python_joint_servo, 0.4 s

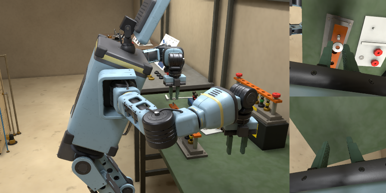R joints 112 79 -79 101 -88 101 -65, 436 -487 180, 0 1 -100, 100 -6 0, 38. L joints 114 34 -82 129 96 -96 12, 346 105 161, 0 0 -100, 99 10 0, 22. Torso joints 440. Base. Camera -1 -1346 731, 12 93 -36, 99 -13 0
right.servo_j([1.960, 1.383, -1.371, 1.764, -1.529, 1.755, -1.128])
right.gripper.move(0.038)
left.servo_j([1.987, 0.588, -1.435, 2.251, 1.676, -1.676, 0.204])
left.gripper.move(0.022)
torso.move(0.440)
base.move(0.000, 0.000, 0.000)

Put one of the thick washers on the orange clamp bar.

right.servo_j([1.958, 1.382, -1.373, 1.764, -1.530, 1.753, -1.128])
left.servo_j([1.971, 0.617, -1.469, 2.269, 1.641, -1.650, 0.188])
left.gripper.move(0.000)
